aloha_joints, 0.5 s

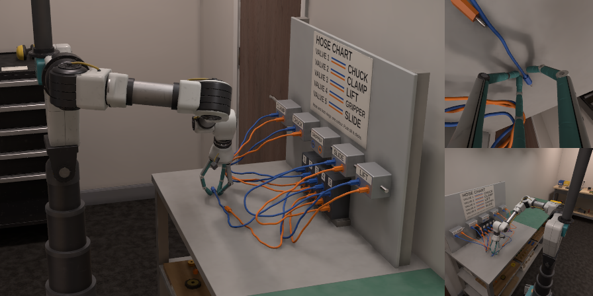R joints 87 21 -118 102 81 -46 -31, 525 67 13, 2 28 -96, -43 87 24, 13, tips 0 -5 199, 23 13 199, -5 5 200. Torso joints 457. Base. Camera -143 -2156 1025, 27 90 -34, 96 -29 1
[1.525, 0.364, -2.060, 1.787, 1.409, -0.810, -0.547, 0.07, 0.000, -0.005, 0.199, 0.023, 0.013, 0.199, -0.005, 0.005, 0.200, 0.457, 0.000, 0.000, 0.000]

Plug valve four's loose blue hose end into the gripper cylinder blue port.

[1.520, 0.362, -2.062, 1.783, 1.406, -0.808, -0.544, 0.00, 0.000, 0.007, 0.194, -0.002, -0.001, 0.191, 0.000, 0.001, 0.196, 0.457, 0.000, 0.000, 0.000]
